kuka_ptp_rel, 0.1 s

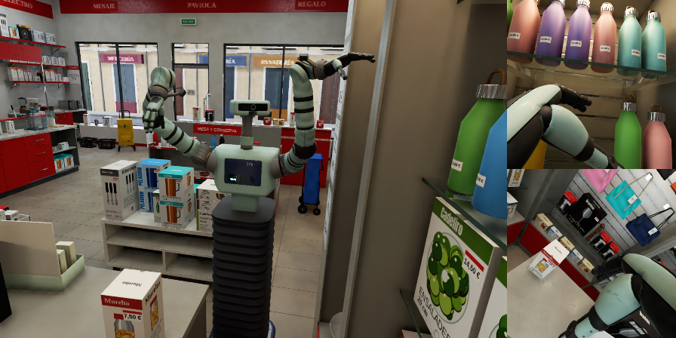R joints 128 69 -76 76 140 -120 78, 457 -240 623, 0 0 -100, 100 0 0, 81, tips 13 -10 103, 18 89 104, 3 89 105. L joints 107 36 1 63 -15 -106 93, 473 431 847, 76 58 -31, 33 -74 -59, 81, tips 13 10 103, 18 -89 104, 3 -90 105. Torso joints 459. Camera 1452 300 788, -95 -17 -27, -19 98 3

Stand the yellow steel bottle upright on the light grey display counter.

L: PTP_REL {A1 -0.88, A2 0.92, A3 0.23, A4 0.98, A5 -2.13, A6 -0.17, A7 2.39}
